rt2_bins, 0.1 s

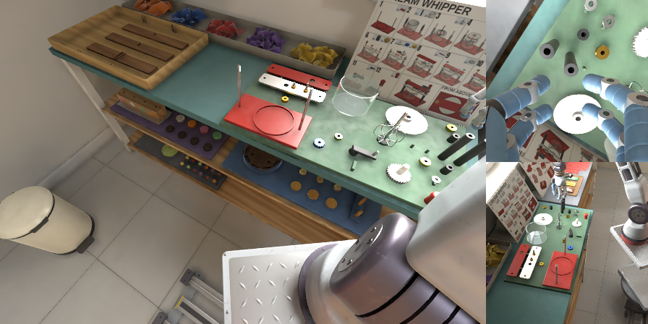R 629 -417 158, 0 0 -100, -11 99 0, 34, tips 18 -25 147, 18 25 146, -18 25 146, -18 -25 146. Head -5 56. Camera 301 184 534, 55 -5 -83, -9 -100 0

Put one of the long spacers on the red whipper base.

0 128 128 118 128 128 128 185 128 128 128 128 128 128 128 128 128 128 128 128 128 128
